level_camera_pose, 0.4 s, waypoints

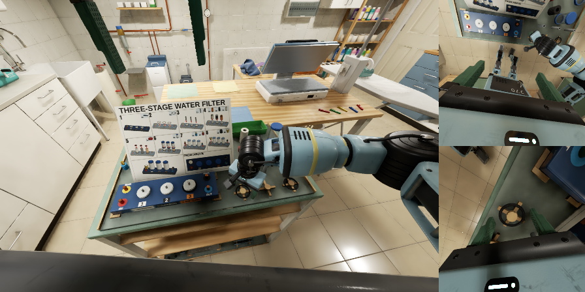R 90 504 274, 0 100 0, -82 0 58, 74. L -87 59 235, 8 100 -5, 100 -7 6, 110. Base. Head 3 45. Camera 1394, 0 71 71, 100 0 0
R522626319500600500418500558074 L478515309508600495600493506110 B500500500 E500500

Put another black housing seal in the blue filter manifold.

R522628319500600500418500558075
